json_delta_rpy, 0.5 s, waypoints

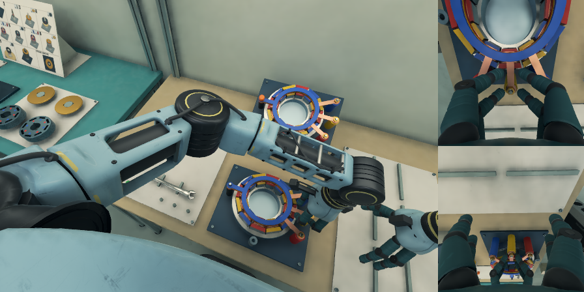R 351 -291 987, 0 26 -97, -100 1 0, 112, tips 19 -66 132, 19 66 131, -19 66 131, -19 -66 131. L 353 -134 972, 0 9 -100, 100 -4 0, 21, tips 19 19 131, 19 -18 131, -19 -18 131, -19 18 131. Base. Camera 119 23 1531, 51 21 -83, 38 -93 0

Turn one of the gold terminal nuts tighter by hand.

{"right": {"position": {"x": -0.2, "y": -0.1, "z": 0.0}, "thumb": {"thumb_x": 0.1, "thumb_y": 0.1, "thumb_z": 0.0}, "index": {"index_x": 0.0, "index_y": -0.1, "index_z": 0.1}, "middle": {"middle_x": 0.0, "middle_y": -0.1, "middle_z": 0.1}, "ring": {"ring_x": 0.0, "ring_y": -0.6, "ring_z": 0.1}}, "left": {"position": {"x": -1.1, "y": 0.1, "z": 2.7}, "rotation": {"roll": -0.3, "pitch": -0.1, "yaw": 3.5}, "thumb": {"thumb_x": 0.0, "thumb_y": 0.4, "thumb_z": 0.0}, "index": {"index_x": 0.0, "index_y": -0.7, "index_z": 0.0}, "middle": {"middle_x": 0.0, "middle_y": -1.1, "middle_z": -0.1}, "ring": {"ring_x": 0.0, "ring_y": 1.2, "ring_z": -0.1}}, "base": {"forward": 0.2, "left": 0.1, "turn_left": 0.0}}
